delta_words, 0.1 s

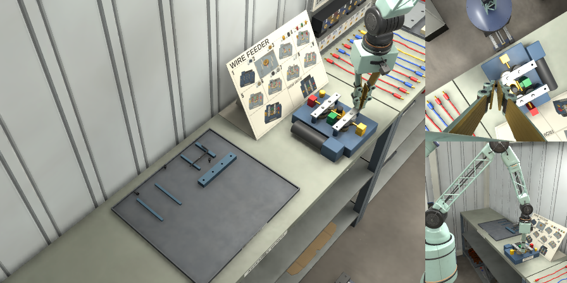R 477 1205 1211, -1 100 0, -99 -1 -14, 7. Base. Camera 2099, -2 76 65, 100 3 0

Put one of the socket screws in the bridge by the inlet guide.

R down 2 near 1 cw 13 close 7 B500500500
